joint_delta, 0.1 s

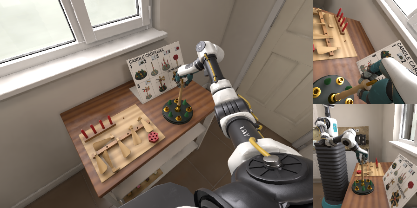R joints 40 38 62 65 -89 -64, 539 -453 1011, 5 1 -100, 63 78 4, 7, tips 15 36 124, 24 59 125, 6 56 125, -10 43 56, -22 42 51. Torso joints 461. Base. Head -28 49. Camera 61 -42 1560, 58 -31 -75, -47 -88 0

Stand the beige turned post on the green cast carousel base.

R497499497502506498493t500515495i498491497m499491495r500500500l501499500 B500500500
